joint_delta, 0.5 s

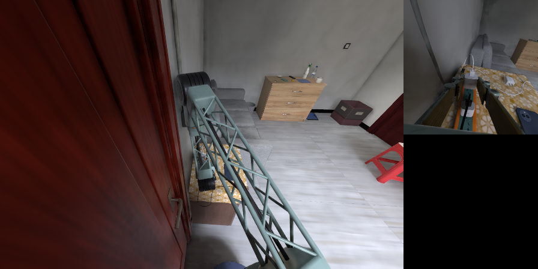R joints -23 67 137 19 -87 8, 761 198 847, 90 4 -44, 4 -100 0, 41. Torso joints 204. Base. Camera 65 210 1644, 77 0 -63, 0 -100 0

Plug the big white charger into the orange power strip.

R499504497501499501490 B500500500
